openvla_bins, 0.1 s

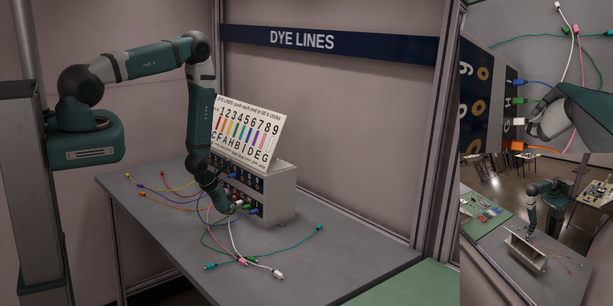R 8 178 1501, 39 21 90, 18 94 -29, 7, tips 15 31 124, 15 62 124, 7 43 74. Base. Camera 737, -1 -94 -34

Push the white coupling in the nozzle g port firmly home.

129 129 131 128 128 128 9 128 126 130 127 131 130 127 128 129 128 128 128
